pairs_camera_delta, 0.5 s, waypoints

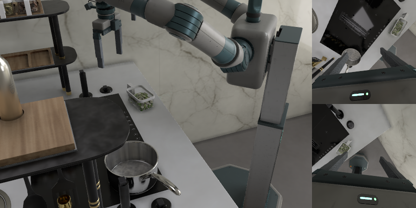R -91 -495 1821, 2 84 54, 42 -50 76, 128. L -182 -186 1321, 2 84 54, 42 -50 76, 128. Camera 999, -2 -84 -54

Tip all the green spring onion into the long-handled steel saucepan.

R: position x=-2 y=-46 z=-30 rotation rx=+0.0 ry=+0.0 rz=+0.0 | L: position x=-1 y=-46 z=-30
